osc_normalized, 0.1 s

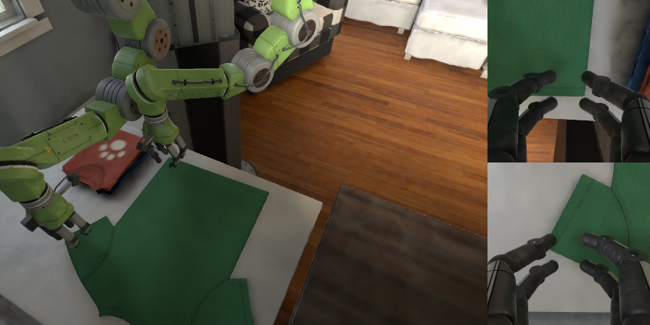R 359 -431 806, 0 0 -100, 68 73 0, 26, tips 18 -21 146, 18 21 147, -18 21 147, -18 -21 147. L 190 -167 805, 0 0 -100, -67 -74 0, 27, tips 18 22 147, 18 -22 147, -18 -22 147, -18 22 147. Base. Camera 828 -142 1490, -61 20 -76, 31 95 0

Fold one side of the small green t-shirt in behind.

[0.000, 0.000, -0.022, 0.000, 0.000, 0.000, 0.58, 0.000, 0.000, 0.000, 0.000, 0.000, 0.000, 0.000, 0.000, 0.000, 0.000, 0.000, 0.000, 0.000, 0.000, -0.022, 0.000, 0.000, 0.000, 0.57, 0.000, 0.000, 0.000, 0.000, 0.000, 0.000, 0.000, 0.000, 0.000, 0.000, 0.000, 0.000, 0.000, 0.000, 0.000]
